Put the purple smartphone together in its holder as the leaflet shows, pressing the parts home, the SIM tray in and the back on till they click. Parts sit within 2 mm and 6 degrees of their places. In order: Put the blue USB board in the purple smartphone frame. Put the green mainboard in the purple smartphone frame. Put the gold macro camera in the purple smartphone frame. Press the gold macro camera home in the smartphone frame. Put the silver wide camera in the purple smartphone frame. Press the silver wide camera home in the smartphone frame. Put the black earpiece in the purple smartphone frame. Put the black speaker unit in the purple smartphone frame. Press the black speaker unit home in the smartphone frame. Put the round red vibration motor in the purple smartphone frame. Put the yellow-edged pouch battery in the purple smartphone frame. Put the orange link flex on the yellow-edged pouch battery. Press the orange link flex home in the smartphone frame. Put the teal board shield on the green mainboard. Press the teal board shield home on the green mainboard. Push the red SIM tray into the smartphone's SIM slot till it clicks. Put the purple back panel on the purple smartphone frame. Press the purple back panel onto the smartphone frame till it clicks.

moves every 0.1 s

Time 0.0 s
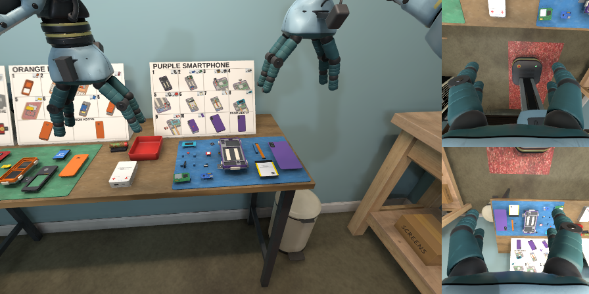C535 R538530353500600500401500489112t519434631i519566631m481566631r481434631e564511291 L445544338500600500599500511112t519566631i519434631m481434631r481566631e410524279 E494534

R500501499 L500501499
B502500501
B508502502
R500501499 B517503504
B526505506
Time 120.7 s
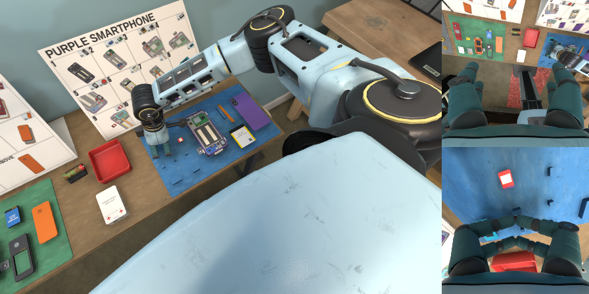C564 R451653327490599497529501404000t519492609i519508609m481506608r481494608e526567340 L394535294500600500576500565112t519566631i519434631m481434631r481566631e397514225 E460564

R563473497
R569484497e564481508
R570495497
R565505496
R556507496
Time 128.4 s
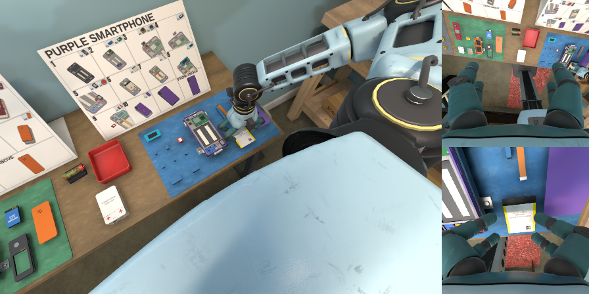C564 R516647337500600499588500547052t519466617i519534617m481534617r481466617e582553332 L393535294500600500576500565112t519566631i519434631m481434631r481566631e397514225 E460564

R507505502501492500500
hold
hold
hold
R500506498
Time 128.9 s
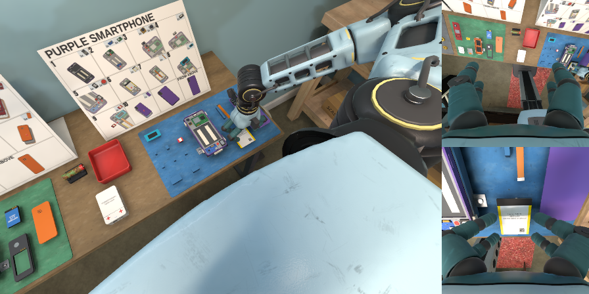C564 R518649338500600500585500553052t519466617i519534617m481534617r481466617e583553332 L393535294500600500576500565112t519566631i519434631m481434631r481566631e397514225 E460564

R499511497
R499516497500499500500
R499517498e490502507
R500514498e491501506
R500509499501500500500
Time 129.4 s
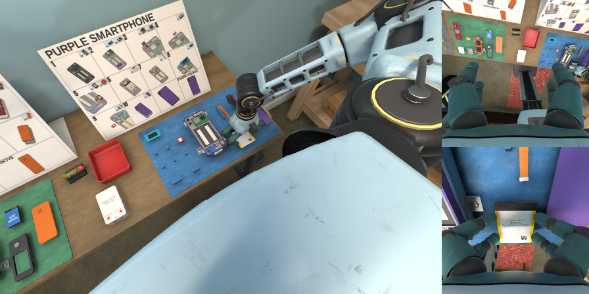C564 R518655338500600499584500554052t519466617i519534617m481534617r481466617e579554334 L393535294500600500576500565112t519566631i519434631m481434631r481566631e397514225 E460564

R500505498
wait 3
R500503499t500502499i500497499m500497499r500503499
R500504499t500504498i500493498m500493498r500507498
Rt500504499
Rt500504499i500493498m500493498
Rt500504499r500506498
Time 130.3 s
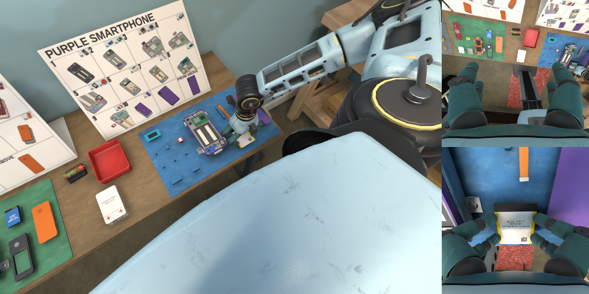C564 R518655338501600500584499554049t519467616i519532616m481532616r481468616e578554335 L393535294500600500576500565112t519566631i519434631m481434631r481566631e397514225 E460564

Rt500504498i500494498m500494498r500506498
Rt500504498i500494498m500494498r500506498
R500503498t500504499
R499498498
R495490498
R485477498
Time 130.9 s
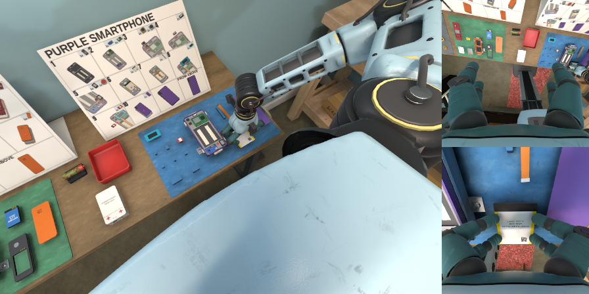C564 R517653337500600500584500554044t519470615i519530615m481530615r481470615e579554334 L393535294500600500576500565112t519566631i519434631m481434631r481566631e397514225 E460564

R473468497
R456472495
R444484495
R441495495
R448501495
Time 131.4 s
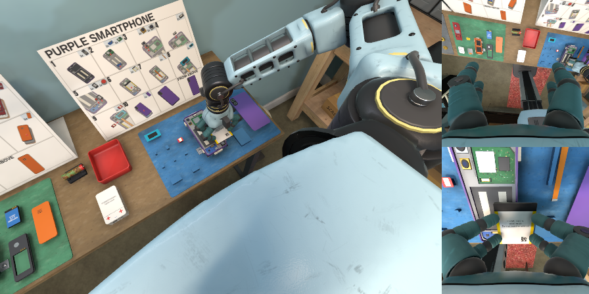C564 R496645336501600500584499554044t519470615i519530615m481530615r481470615e565554341 L393535294500600500576500565112t519566631i519434631m481434631r481566631e397514225 E460564

R465507496
R481511497
R493510498
hold
hold
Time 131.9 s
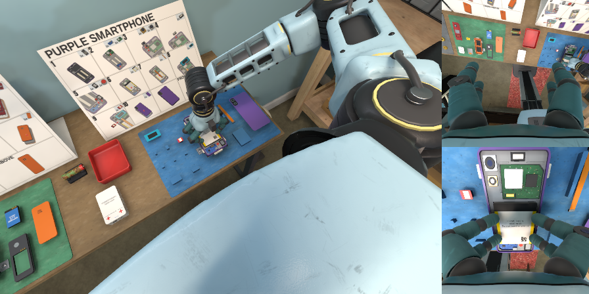C564 R489648336501600500584499554044t519470615i519530615m481530615r481470615e555556343 L393535294500600500576500565112t519566631i519434631m481434631r481566631e397514225 E460564

hold
R499503498500501501500e497497501
R499505498e497498501
Re498501500
R500502499
hold
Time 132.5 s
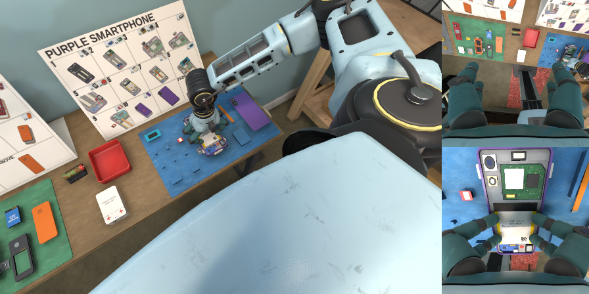C564 R489649336500600500585500553044t519470615i519530615m481530615r481470615e555556344 L393535294500600500576500565112t519566631i519434631m481434631r481566631e397514225 E460564

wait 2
Rt500502499i500497499m500497499r500503499
Rt500500499i500500499m500500501r500500501
R500498499t500497502i500503502m500503502r500497502
R500493499
R500491498t500498502
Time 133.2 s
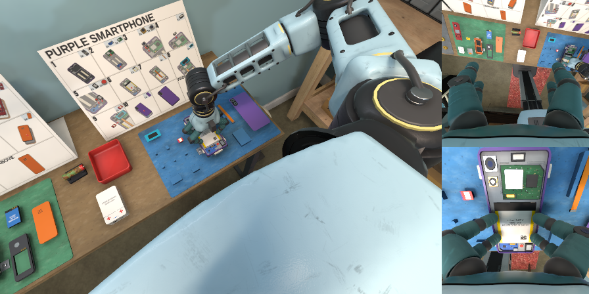C564 R489648336500600500585500553049t519467617i519532616m481532616r481468616e555556343 L393535294500600500576500565112t519566631i519434631m481434631r481566631e397514225 E460564

R500493498t500499501
Rm500501500r500499500
Rt500499500i500501500r500499500
hold
hold
R506497503499500500500t500510492i500490492m500490492r500510492
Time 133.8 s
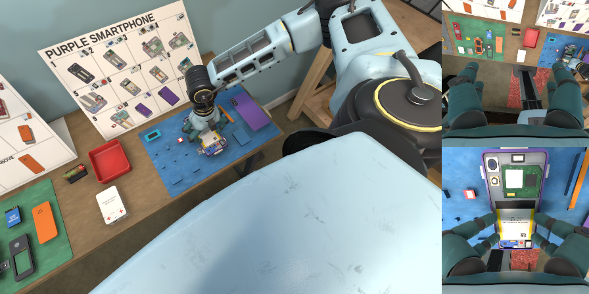C564 R489647336500600500585500553051t519467617i519533617m481533617r481467616e556556343 L393535294500600500576500565112t519566631i519434631m481434631r481566631e397514225 E460564

R514493507498499498500
R527492515493498496500t500510494i500490494m500490494r500510494
R537494522489497493500t500509498i500491497m500491497r500509497
R544500527486496490500t500513499i500490499m500490499r500510499
R545506528485496489500t500502499i500498499m500498499r500502499
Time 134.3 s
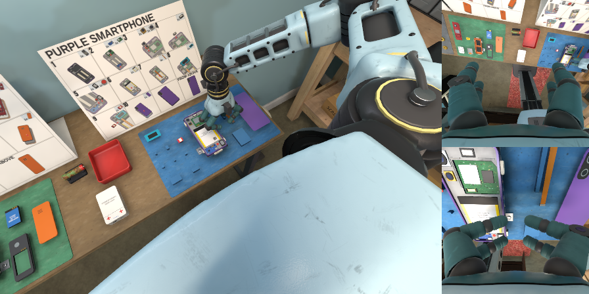C564 R503644344509599486583501556017t519485609i519518609m481518609r481482609e564554341 L393535294500600500576500565112t519566631i519434631m481434631r481566631e397514225 E460564

R538516522488496491500t500502499i500495498m500495498r500505498
R527523515492498494500t500504500i500495500m500495500r500505500
R517524508t500505500i500495500m500495500r500505500
R511519504499499498500i500496501m500496501r500504501e492505502
R506511501i500499500m500499500r500501500e494501502
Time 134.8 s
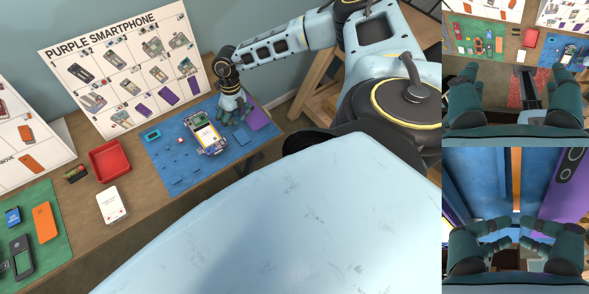C564 R514653350517596476581501559009t519488609i519513609m481513609r481487609e564556341 L393535294500600500576500565112t519566631i519434631m481434631r481566631e397514225 E460564

Rt500502499i500496498m500496498r500504498
Rt500501499i500499499m500499499r500501499
Rt500502499i500496498m500496498r500503498
Rt500499501i500501501m500501501r500499501
R500501499t500501500i500499500m500499500r500501500
R500504498t500499501i500501502m500501502r500500502
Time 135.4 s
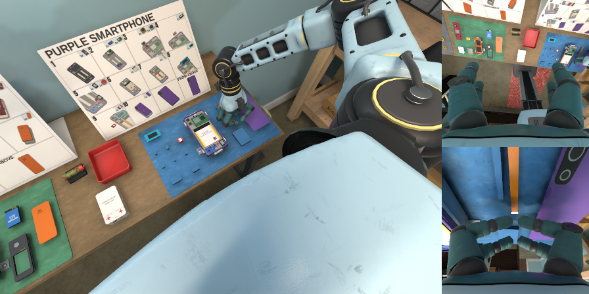C564 R514654350517596477581500559006t519489608i519511608m481511608r481489608e563556341 L393535294500600500576500565112t519566631i519434631m481434631r481566631e397514225 E460564

R500507497i500500501r500500501
R501510495
R501511495
R501509496
R501506497
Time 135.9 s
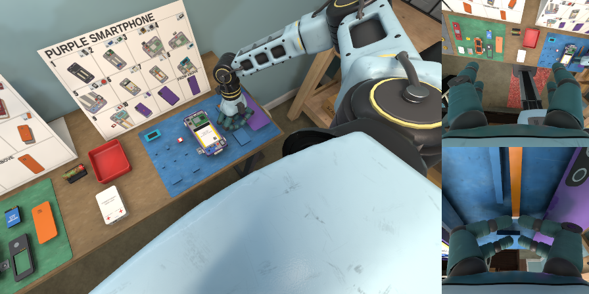C564 R514658349517596476581500559006t519489609i519511609m481511609r481489609e562558342 L393535294500600500576500565112t519566631i519434631m481434631r481566631e397514225 E460564

hold
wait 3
R500501499
Rt500505500i500495500m500495499r500505500
hold
Rt500505500i500495500m500495500r500505500
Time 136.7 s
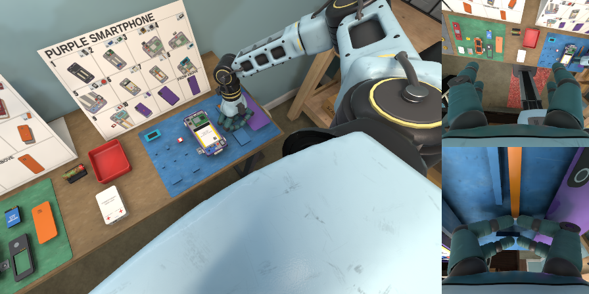C564 R514658349517596477581500559002t519491609i519509609m481508609r481492609e562558342 L393535294500600500576500565112t519566631i519434631m481434631r481566631e397514225 E460564

Rt500501499i500499499m500499500r500500499
Rt500502498i500497497m500498498r500501498
Rt500503497i500495496m500497497r500503497
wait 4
R499497498
R498490497
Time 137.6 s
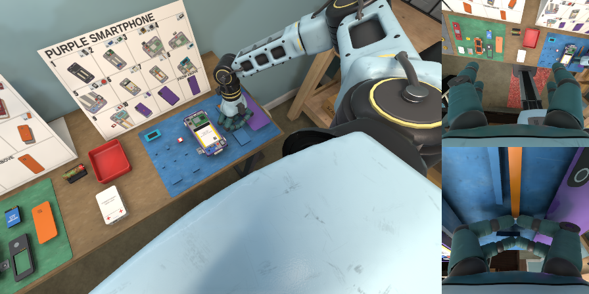C564 R514658349517596477581500559002t519491609i519510609m481506608r481494608e562558342 L393535294500600500576500565112t519566631i519434631m481434631r481566631e397514225 E460564

R494477492500501500500
R489462484
R481460470500502500500
R472471454500503500500
R466487445499504499500
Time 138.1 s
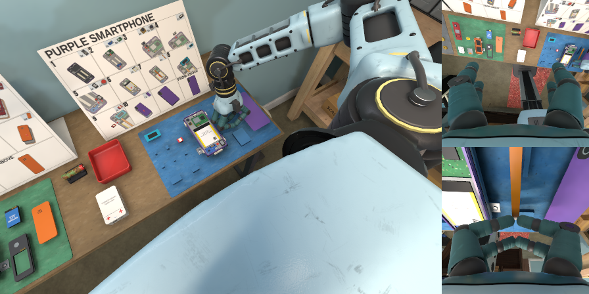C564 R509645342516596477582500557002t519491609i519509609m481506608r481494608e565554341 L393535294500600500576500565112t519566631i519434631m481434631r481566631e397514225 E460564

R466499445499504499500e472503508
R473506454499503500500
R481509466499502500500
R489509479
R495506489
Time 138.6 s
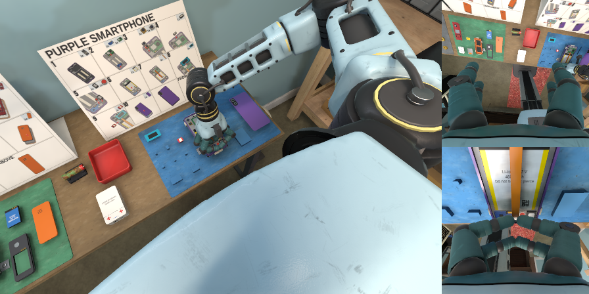C564 R497646323516596476584500554002t519491609i519510609m481506608r481494608e554556344 L393535294500600500576500565112t519566631i519434631m481434631r481566631e397514225 E460564

hold
hold
hold
R500504498
R499508498
hold
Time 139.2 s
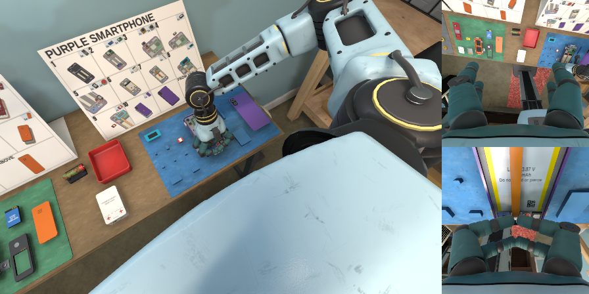C564 R496648321516596475585500553002t519491609i519510609m481506608r481494608e553557344 L393535294500600500576500565112t519566631i519434631m481434631r481566631e397514225 E460564

R500504498
hold
hold
hold
Rt500502499i500496498m500498499r500502499
